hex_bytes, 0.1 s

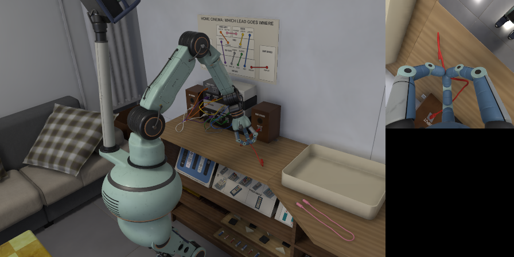R 216 823 1410, 29 93 -21, -76 36 54, 5, tips 0 -19 133, 5 -2 134, -6 -3 134. Base. Camera 923, -3 45 89, 100 7 0

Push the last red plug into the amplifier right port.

85684C87F8517E37CAF0F800800800800800800800800800800800800
